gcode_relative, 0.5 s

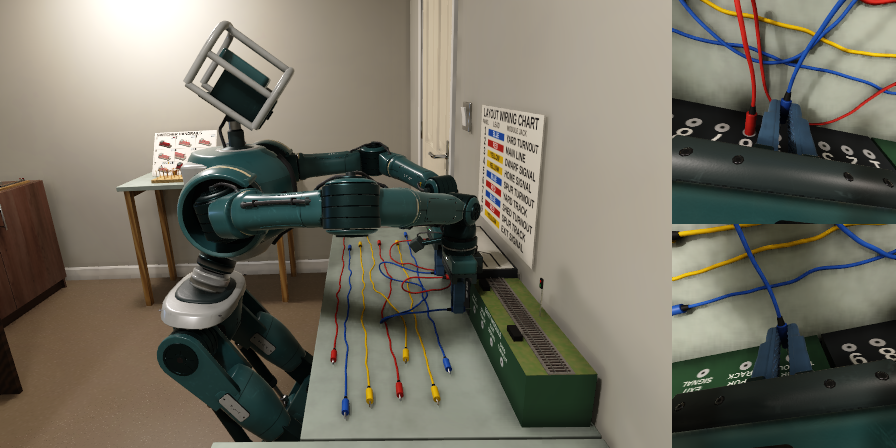R 510 -194 54, 0 -1 -100, -1 100 -1, 11. L 507 8 49, 0 0 -100, -1 100 0, 11. Base. Camera 324 -1049 508, -6 95 -30, 100 5 -5

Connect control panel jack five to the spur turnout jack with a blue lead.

T1 G91 G1 X0.7 Y1.4 Z-3.1 A0.0 B0.0 C0.0 S0.0
T2 G91 G1 X3.7 Y-2.0 Z0.7 A0.0 B0.0 C0.0 S0.0
